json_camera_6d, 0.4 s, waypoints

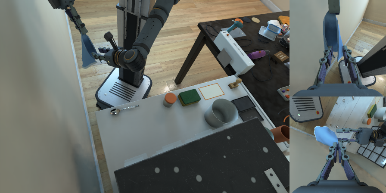R -258 -277 631, 36 70 61, 74 18 -65, 3. L -209 -199 692, -75 -30 59, 61 -66 44, 29. Camera 1450, 13 -47 -87
{"right": {"position": [-0.258, -0.277, 0.631], "rotation": [0.567, -0.689, 0.452, 0.739, 0.183, -0.648], "gripper": 0.003}, "left": {"position": [-0.209, -0.199, 0.692], "rotation": [-0.256, -0.692, -0.675, 0.607, -0.659, 0.445], "gripper": 0.029}}

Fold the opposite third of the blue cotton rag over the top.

{"right": {"position": [-0.258, -0.277, 0.631], "rotation": [0.567, -0.689, 0.453, 0.740, 0.183, -0.647], "gripper": 0.005}, "left": {"position": [-0.224, -0.204, 0.704], "rotation": [-0.256, -0.691, -0.676, 0.607, -0.659, 0.445], "gripper": 0.029}}
